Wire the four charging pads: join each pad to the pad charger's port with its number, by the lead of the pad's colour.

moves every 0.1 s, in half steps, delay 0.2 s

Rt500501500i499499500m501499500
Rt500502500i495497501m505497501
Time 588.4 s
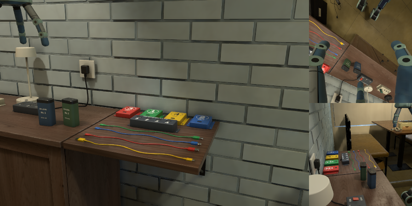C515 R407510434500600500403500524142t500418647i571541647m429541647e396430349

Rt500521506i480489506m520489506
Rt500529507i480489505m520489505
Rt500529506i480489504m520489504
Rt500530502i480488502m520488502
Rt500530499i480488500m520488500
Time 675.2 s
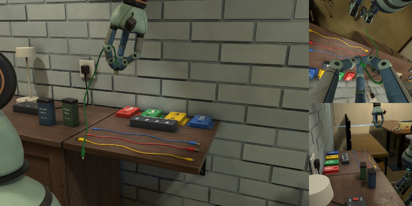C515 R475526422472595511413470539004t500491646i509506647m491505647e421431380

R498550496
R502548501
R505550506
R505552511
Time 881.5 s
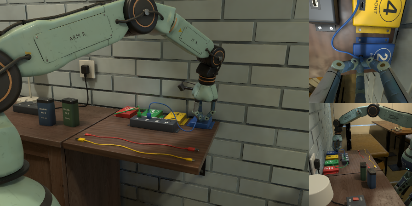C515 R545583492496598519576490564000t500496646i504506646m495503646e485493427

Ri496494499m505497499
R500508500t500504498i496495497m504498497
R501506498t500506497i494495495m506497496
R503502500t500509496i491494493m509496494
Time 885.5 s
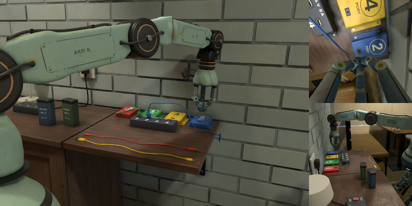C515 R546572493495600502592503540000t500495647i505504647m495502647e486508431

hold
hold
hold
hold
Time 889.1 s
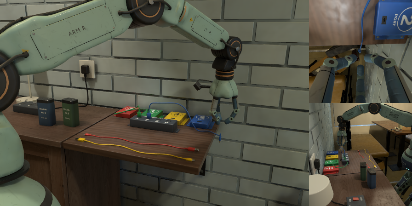C515 R559577471503600508578492562021t500481647i516509646m484509647e488488420

R502508501497506500500t500502499i498499499m503498499
R502518504496514502500t500505498i493496497m507496497
R501530506492522504500t500501499i498499499m502499499
R499538504489528505500t500503499i496498498m504498498
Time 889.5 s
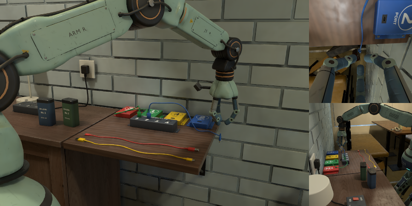C515 R560579471503600507581493558016t500483646i514508646m487508646e489490421

R499538502492524504500t500500502i501501502m498501502
R499534502495514504500t500501500i499500500m501499500
R502526501499506502500t500503499i496498498m504497498
R502520501500502500500t500500501i501500501m499501501
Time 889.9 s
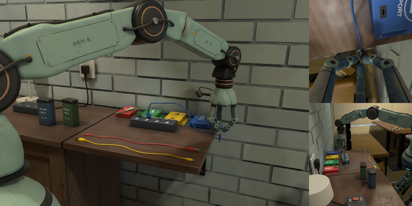C515 R559587472500600500590500544013t500485646i512507646m488507646e491500423

Rt500499501
R500502500
hold
hold
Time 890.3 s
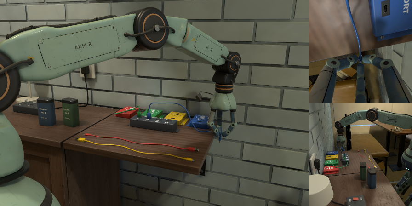C515 R560589472500600500590500543014t500485646i513507646m487508647e492502424

R500500500
R498502499
hold
R500500500
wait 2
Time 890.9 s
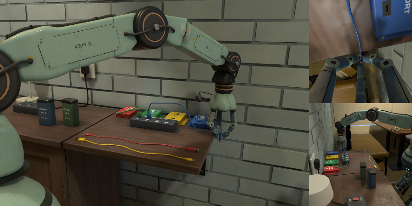C515 R559589472500600500590500543014t500485646i513507647m487508647e491502423

Rt500505500i496498500m504497500
hold
Rt500505500i495498500m505497500
Rt500505500i495497500m505497500
Rt500505500i495497500m505497500
Rt500505500i495497500m505497500
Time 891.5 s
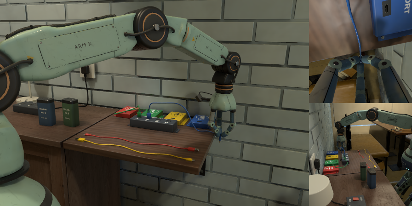C515 R559589472500600500590500543005t500490647i509505647m491505647e492502423

Rt500503499i496497498m505497498
Rt500506497i492495495m509495495
Rt500507497i492495495
hold
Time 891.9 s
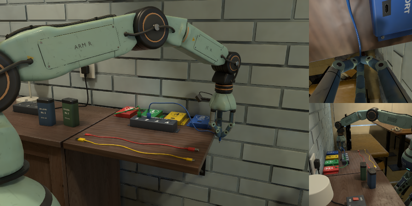C515 R559589472500600500590500543000t500493647i506503647m494503648e492502423

Rt500504498i494497497m506496497
Rt500504498
Rt500505498m507496496
Rt500505497i493496496
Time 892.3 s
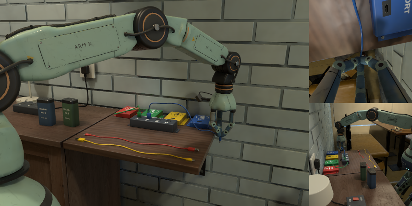C515 R559589472500600500590500543000t500494647i505503647m494503648e492502423

hold
Rt500505497m508495495
hold
hold
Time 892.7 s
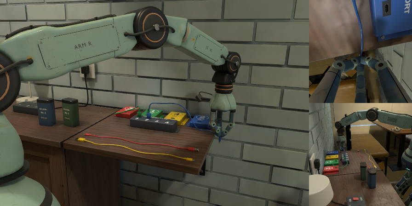C515 R559589472500600500590500543000t500494647i505503647m495503647e492502423

hold
Rm507496496
Rt500502498i497498497m503498497
Rt500496500i503502499m497502499
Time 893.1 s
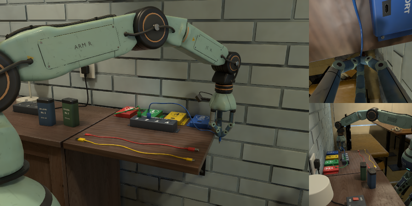C515 R559589472500600500590500543000t500494647i505503647m495503647e492502423

Rt500492500i507504500m494504499
Rm494504500
hold
hold
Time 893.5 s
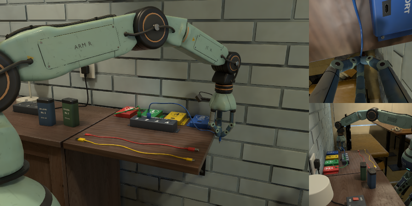C515 R559589472500600500590500543006t500489647i509505646m491505646e492502423

hold
hold
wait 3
R501504498500492503500t500499500i501501500m499500500
R503508500503484507500
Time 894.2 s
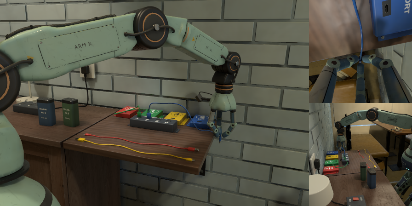C515 R559589472500600500590500543013t500486647i512507647m488507647e492502423

R504508498504482508500
R501510498505480506500
R503508500504480505500
R503508500503482507500
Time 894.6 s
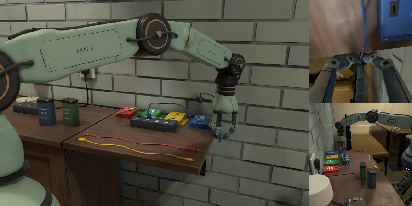C515 R560591472495600502584502555014t500485647i513508647m487507647e494506422

R501506498502490504500
hold
R500498500
hold
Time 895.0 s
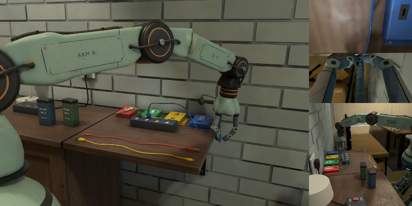C515 R560592471492600503578504562015t500485647i513508647m487507647e495510422

Rt500503500i497499500m504498499
Rt500503501i496498499
Rt500503500i496497498m505498498
Rt500503500i495497498m505497498
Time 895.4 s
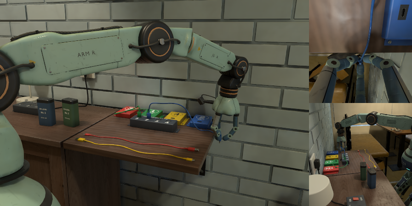C515 R560592471492600503579504562010t500487647i511507647m489506646e495510422

Rt500504499i495497498m505497498
Rt500506499i495497498
Rt500507498
Rt500507497
